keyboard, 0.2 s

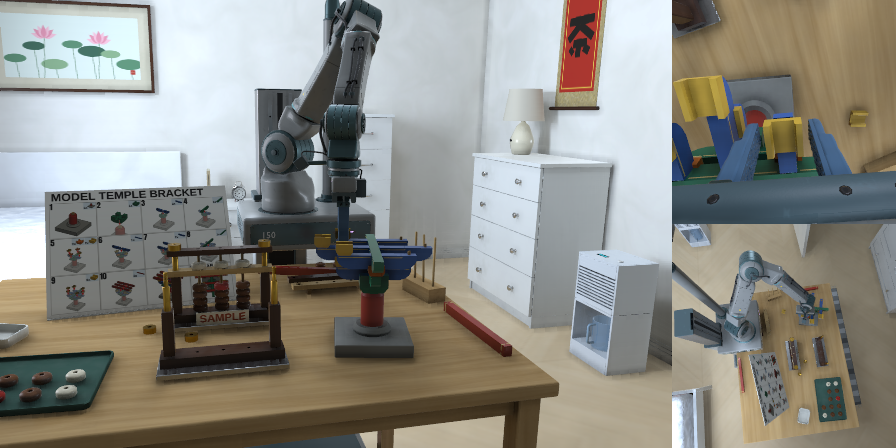R 17 246 1111, 0 100 0, -1 0 100, 44. Base. Camera 1217, 0 20 98, 100 -1 0

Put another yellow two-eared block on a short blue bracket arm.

> r12
